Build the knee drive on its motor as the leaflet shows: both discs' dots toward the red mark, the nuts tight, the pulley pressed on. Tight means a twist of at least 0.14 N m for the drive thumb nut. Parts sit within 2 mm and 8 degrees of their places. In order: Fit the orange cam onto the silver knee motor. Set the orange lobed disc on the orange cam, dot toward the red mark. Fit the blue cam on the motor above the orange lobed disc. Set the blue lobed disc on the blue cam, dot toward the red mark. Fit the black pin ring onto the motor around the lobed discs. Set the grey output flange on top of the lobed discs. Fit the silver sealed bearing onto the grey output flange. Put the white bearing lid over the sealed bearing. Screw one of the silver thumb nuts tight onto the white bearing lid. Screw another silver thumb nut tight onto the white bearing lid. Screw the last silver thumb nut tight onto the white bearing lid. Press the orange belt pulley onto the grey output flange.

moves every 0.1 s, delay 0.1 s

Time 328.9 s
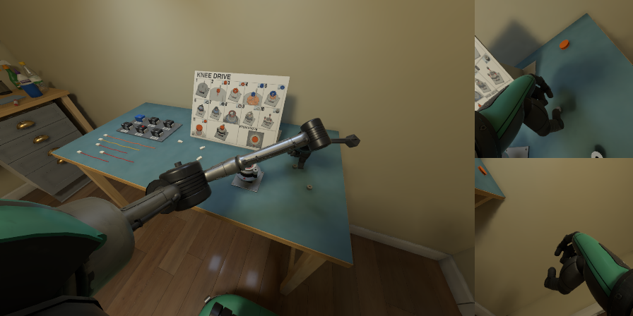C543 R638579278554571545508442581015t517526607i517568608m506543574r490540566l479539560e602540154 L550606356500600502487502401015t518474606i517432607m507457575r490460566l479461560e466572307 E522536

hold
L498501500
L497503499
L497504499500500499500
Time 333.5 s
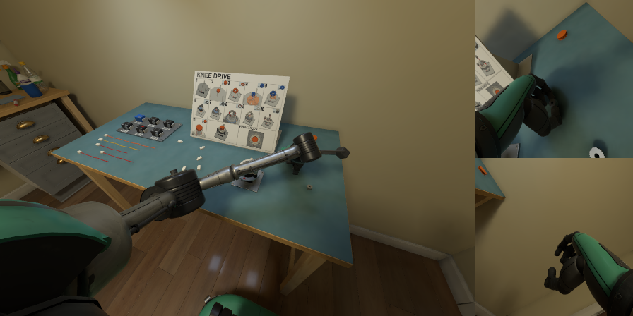C543 R638579278554571545508442581015t517526607i517568608m506543574r490540566l479539560e602540154 L547613355500600503487503401004t518467606i518440608m507457567r490460559l479460554e462576305 E522536

L468461493499490500500t499500500i500503499m500499499r500498500
L458464490499485500500m500499501
L452472489499481500500t500499499i501504498e477499504
L449479488499478501500t501497498i501505498m499500500e477500502
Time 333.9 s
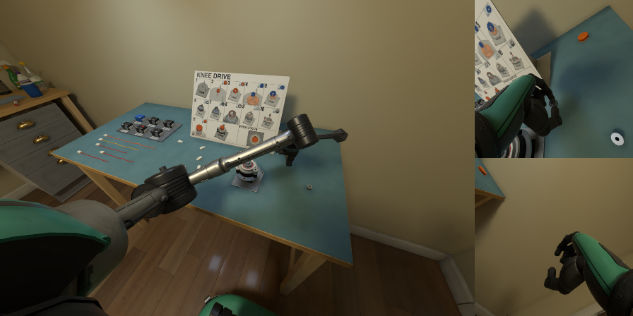C543 R638579278554571545508442581015t517526607i517568608m506543574r490540566l479539560e602540154 L535599353501600503501503400005t517468607i518440608m507456565r490459558l479460553e455575307 E522536

L448484487499477501500m500500498r500499499l500499499e467480513
L447489487499476501500t501496498i501505498r500499498e453445526
L444495488499476502500t500496498i501506497m500499498e449430525
L444500489498477502500l500500499e456443512
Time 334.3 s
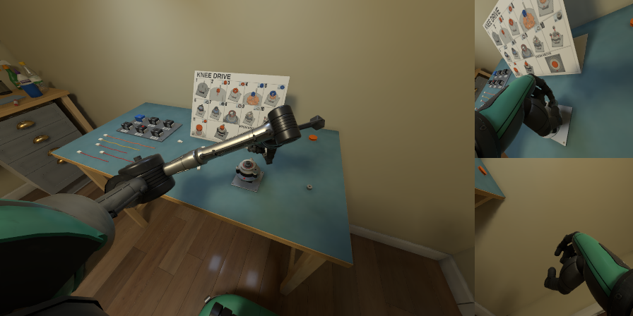C543 R638579278554571545508442581015t517526607i517568608m506543574r490540566l479539560e602540154 L514591347501600503532503405005t518467606i518440608m507456564r490458557l478459552e440565313 E522536

L451505489498481501500e465463502
L466507492498488501500e475478498
L479508495499494501500e485487498
L490505498499497501500e493493499
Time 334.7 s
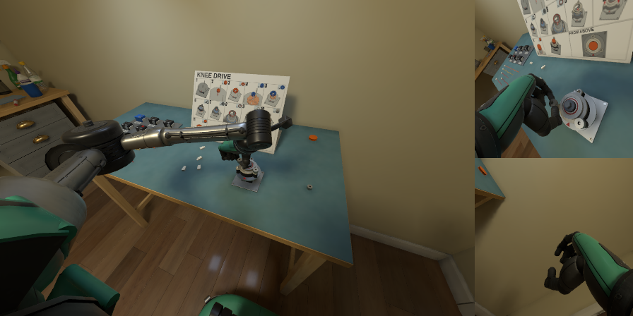C543 R638579278554571545508442581015t517526607i517568608m506543574r490540566l479539560e602540154 L494593343499600502556502417005t518467606i518440608m506455563r490458556l478459551e425548315 E522536

hold
hold
L500500500
L500500500
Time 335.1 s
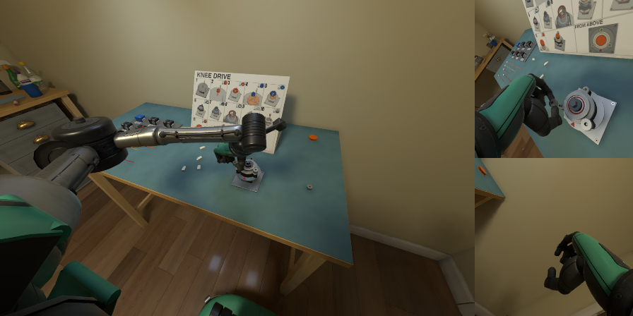C543 R638579278554571545508442581015t517526607i517568608m506543574r490540566l479539560e602540154 L492594342498600501558502419005t518467606i518440608m506455563r490458556l478459551e423546315 E522536

L502501500
L503501500e503495502
L504502500501500500500e503493502
L504501500e503493502
L502502500e502495501
